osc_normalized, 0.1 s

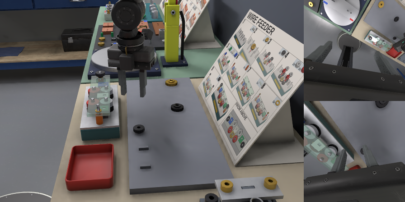R 448 -346 110, 1 0 -100, 79 -61 1, 42. L 457 -10 447, 0 0 -100, 0 -100 0, 110. Camera 196 -1110 504, 33 82 -47, 93 -38 -2

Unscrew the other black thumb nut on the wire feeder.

[-0.002, 0.062, 0.013, 0.009, 0.007, -0.101, 0.23, 0.000, 0.000, 0.000, 0.000, 0.000, 0.000, -1.00]
